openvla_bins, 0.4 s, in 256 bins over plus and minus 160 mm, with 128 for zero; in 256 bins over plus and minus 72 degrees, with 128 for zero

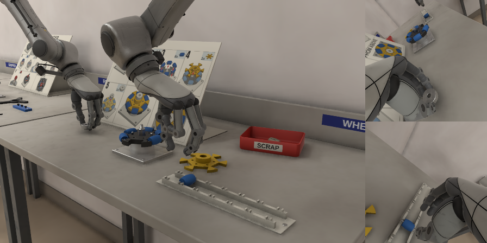R -4 44 680, 8 97 23, 77 9 -63, 31, tips 15 27 134, 26 74 135, 6 74 135, -11 43 71. L -287 7 1073, 0 97 26, -83 -14 54, 21, tips 15 -31 134, 26 -71 135, 7 -67 134, -11 -46 60. Camera 1114, 0 -96 -26

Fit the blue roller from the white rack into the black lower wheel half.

120 137 123 128 133 129 78 128 128 128 128 128 128 128 128 128 128 128 128 128 128 128 128 128 128 14 128 128 128 128 128 128 128 128 128 128 128 128
